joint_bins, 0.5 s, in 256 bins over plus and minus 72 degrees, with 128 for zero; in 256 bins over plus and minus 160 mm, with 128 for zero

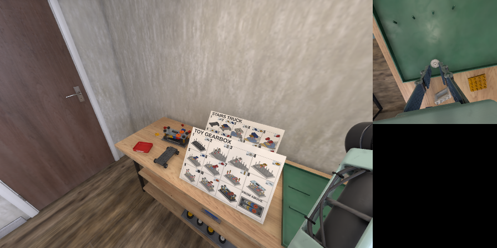R joints 31 45 -49 93 37 61 17, 266 -476 56, 0 0 -100, 95 -30 0, 26. Torso joints 230. Base. Head 14 31. Camera 7 156 630, 83 20 -52, 23 -97 0

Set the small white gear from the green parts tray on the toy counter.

126 129 125 129 131 128 130 48 128 128 128 128 128 128
